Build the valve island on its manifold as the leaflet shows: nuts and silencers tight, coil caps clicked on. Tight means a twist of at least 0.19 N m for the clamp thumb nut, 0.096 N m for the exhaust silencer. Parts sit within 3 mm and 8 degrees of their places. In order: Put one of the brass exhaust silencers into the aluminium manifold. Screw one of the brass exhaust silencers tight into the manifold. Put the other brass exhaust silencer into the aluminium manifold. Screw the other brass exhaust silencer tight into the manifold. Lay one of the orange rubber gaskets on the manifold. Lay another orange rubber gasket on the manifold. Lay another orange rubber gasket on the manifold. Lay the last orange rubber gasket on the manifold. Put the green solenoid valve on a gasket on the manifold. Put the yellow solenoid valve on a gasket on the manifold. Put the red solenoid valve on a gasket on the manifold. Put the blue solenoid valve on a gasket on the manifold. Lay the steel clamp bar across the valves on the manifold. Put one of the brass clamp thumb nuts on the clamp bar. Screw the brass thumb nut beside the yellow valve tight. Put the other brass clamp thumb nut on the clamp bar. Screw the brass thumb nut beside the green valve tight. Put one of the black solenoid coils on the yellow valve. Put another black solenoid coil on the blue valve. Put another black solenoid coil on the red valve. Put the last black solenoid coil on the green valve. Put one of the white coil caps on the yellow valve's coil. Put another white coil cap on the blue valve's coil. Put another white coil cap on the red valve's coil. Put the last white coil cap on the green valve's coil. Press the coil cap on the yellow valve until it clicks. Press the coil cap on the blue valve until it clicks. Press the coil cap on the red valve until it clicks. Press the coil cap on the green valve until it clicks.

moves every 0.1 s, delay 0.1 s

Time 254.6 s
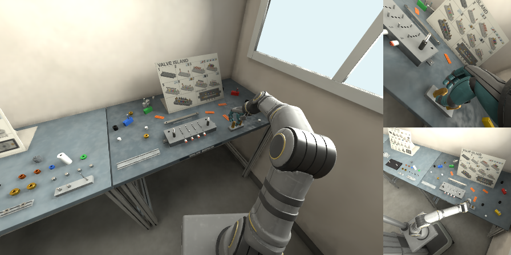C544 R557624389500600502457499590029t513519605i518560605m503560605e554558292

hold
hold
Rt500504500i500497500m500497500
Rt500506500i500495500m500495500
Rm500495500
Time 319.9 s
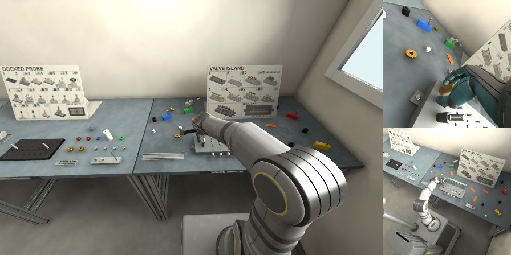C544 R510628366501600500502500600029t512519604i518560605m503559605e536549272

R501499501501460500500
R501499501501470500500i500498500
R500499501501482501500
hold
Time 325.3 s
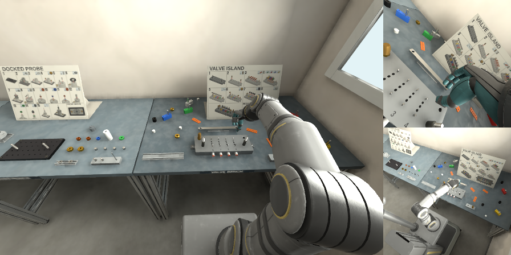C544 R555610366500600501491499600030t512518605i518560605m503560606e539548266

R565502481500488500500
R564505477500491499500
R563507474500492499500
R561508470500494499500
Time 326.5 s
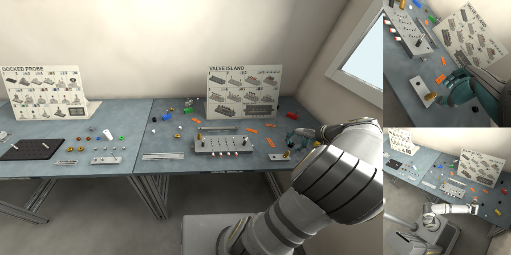C544 R606615342500600502473498596030t512518605i518560605m503560606e553551274

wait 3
R500500501
hold
R500500502
hold
hold
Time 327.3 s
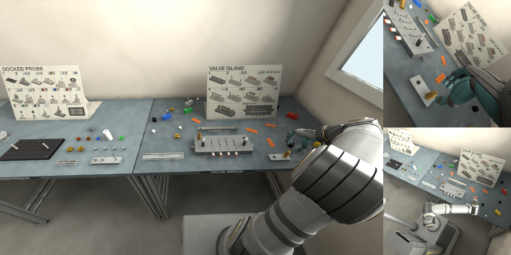C544 R606615342500600502473498596030t512518605i518560605m503560606e553551274

hold
hold
R500500500
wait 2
R498508500
R497516499
R497521499
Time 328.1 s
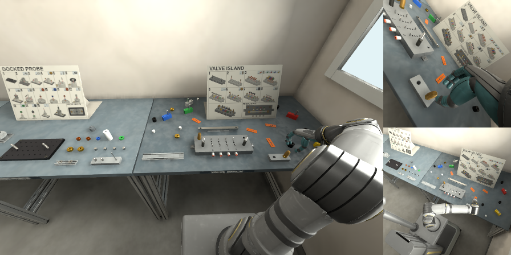C544 R606616342500600502473498596030t512518605i518560605m503560606e553551274

R499519500
R500517500
R500516500
R500514500
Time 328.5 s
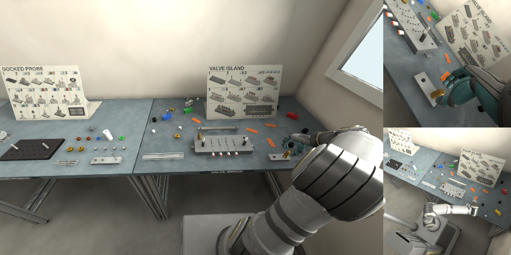C544 R605623341500600502473498596030t512518605i518560605m503560606e554551275

R500510501
R500506501
hold
hold
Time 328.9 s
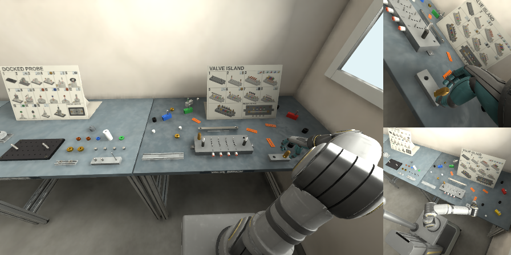C544 R605626341500600502473498596030t512518605i518560605m503560606e555552275

Rt501503500i500497500m500497500
Rt501506500i500494500m500494500
hold
Rt500505500i500494500m500494500
Rt500504500i500494500m500494500
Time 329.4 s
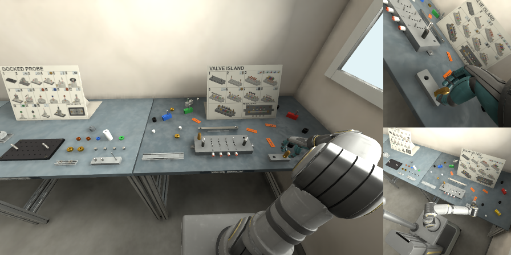C544 R605626341500600502473498596021t513523605i518556606m503556606e555552275

Rt500504500i500494500m500494500
Rt500505500i500494500m500494500
Rt499500500i500497500
Rt500505499i500497499m500498499
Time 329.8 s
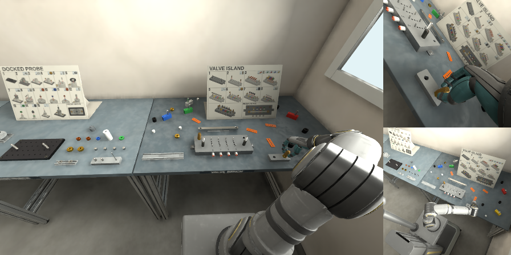C544 R605626341500600502473498596012t513526605i518550606m503550606e555552275

Rt500509497i500495498m500498498
Rt501513496i500493497m501497498
hold
Rt501512496i499492497m501495498
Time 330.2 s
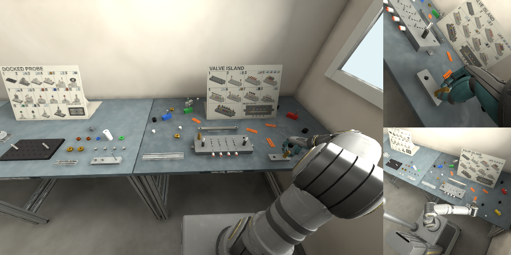C544 R605626341500600502473498596010t513527605i518549606m503550606e555552275

hold
hold
R500494500
R500489501499499500500
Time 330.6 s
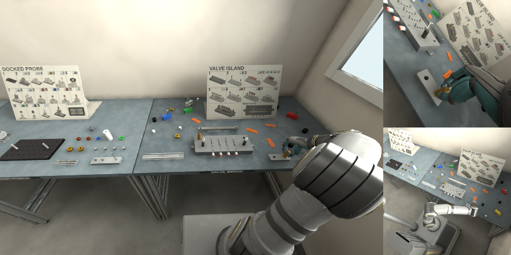C544 R605626341500600502473498596010t513527604i518549605m504550606e555552275

R498484502500498500500
R495482504500494500500
R486481510500484500500
R476480517500472500500
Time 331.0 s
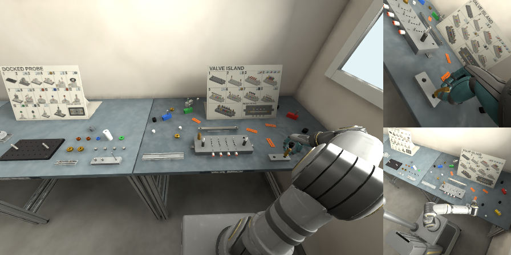C544 R605622342500600502471498596010t513527604i518549605m504550606e554551275

R465480524500461500500
R458480527500454500500
R455485529500450500500
R454491530500449500500
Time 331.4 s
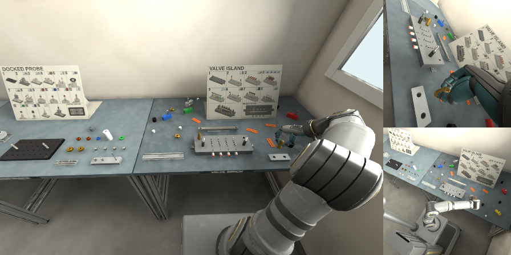C544 R592614350500600501431499573010t513527604i518549605m504550606e557554281

R454501530499449501500
R454508529500449501500
R456513528500451501500
R459514526500454500500
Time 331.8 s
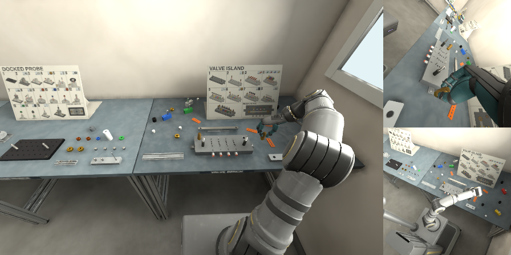C544 R579614358499600500404499528010t513527604i518549605m504550606e560559291

R466513523500462500500
R473510518500471500500
R484506510500483500500
hold
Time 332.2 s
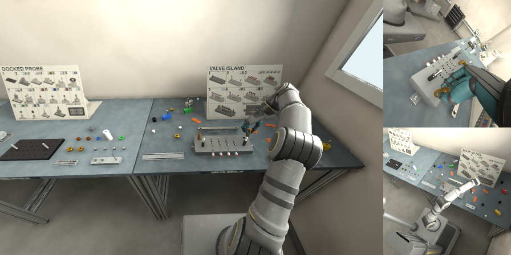C544 R566618365499600500402499481010t513527604i518549605m504550606e560568302

R498500501
hold
hold
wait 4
Rt502512497m500494498
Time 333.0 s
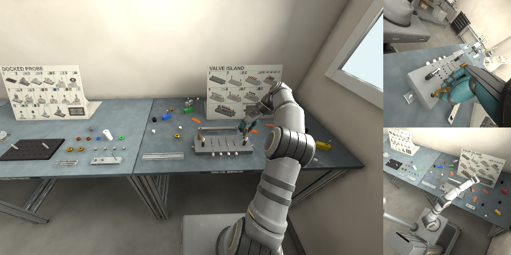C544 R564619367499600500403499474010t513527604i518549605m504550606e560570304

hold
hold
R501501498
R502503498
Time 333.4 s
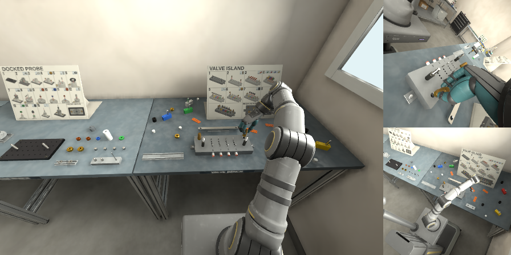C544 R564619367499600500403499475010t514527605i518549605m504549606e560570304

R502503498
R501503499
R501503499
R500503499
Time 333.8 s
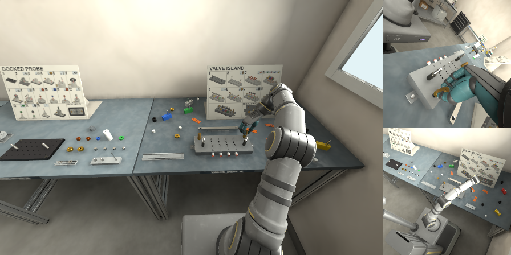C544 R565620366499600500403499475010t514527605i518549605m503549606e560569304

R500504500
R500505500
R500505500
R501505500
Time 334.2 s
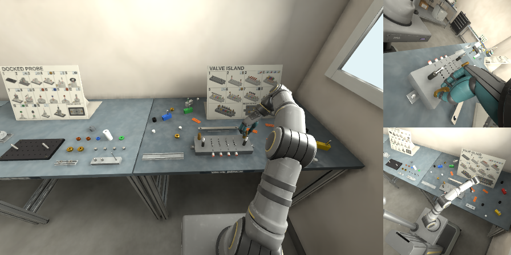C544 R565622366499600500403499475010t514527605i518549605m503549606e560569304

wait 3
Rt500512496
hold
hold
R500503500500523500500
R500503501500546500500
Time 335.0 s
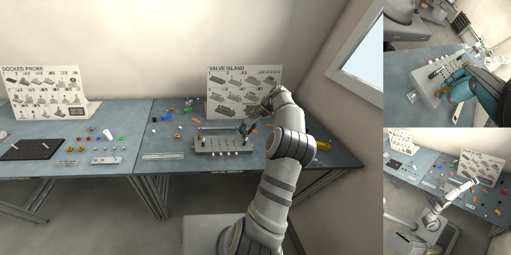C544 R565622366499600500403499474009t514527605i518548605m503549606e560569304

R500502501500565500500
R500502501500571501500
R500502501500573501500
R501502501500573500500
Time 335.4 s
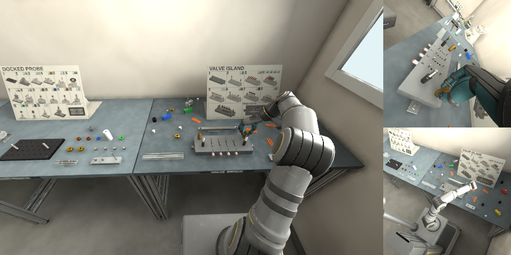C544 R565622367500600501406499533010t514526605i518548605m503549606e556559293

R501502501500573500500
R501502501500572500500
R501502500500565500500
R502502500500556500500
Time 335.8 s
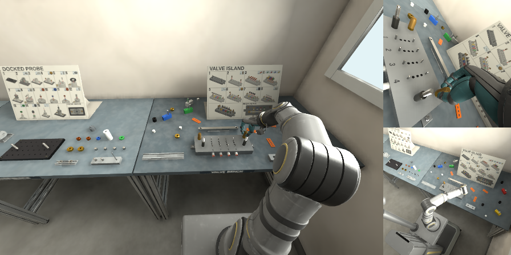C544 R565622368500600500462500592009t513527604i518548605m503549606e546550278

R502502500501549500500
R502502500501546500500
R501502500501545500500
R502502501500545500500
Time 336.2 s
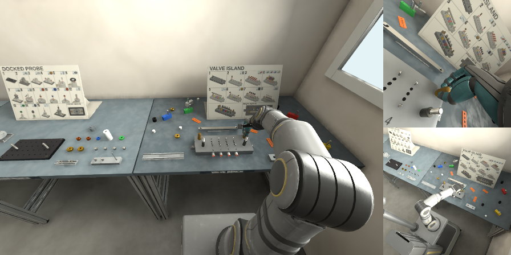C544 R566623368500600500522500598009t513528604i518549605m503550606e541549271

R502502500500551500500
R502501500500560499500
R503501500500568498500
R503501499500572498500
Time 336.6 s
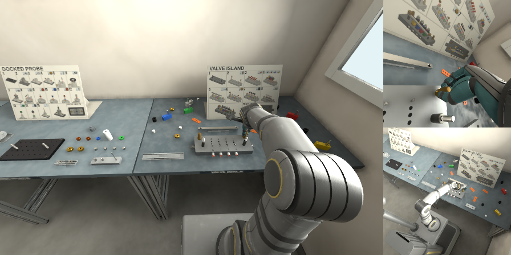C544 R566623368499600500571501570009t514528604i518549605m503550606e540549274

R503501499500573498500
R503501498500573499500
R503502498500573499500t498511497i500493498m500494497
R502501498499573499500
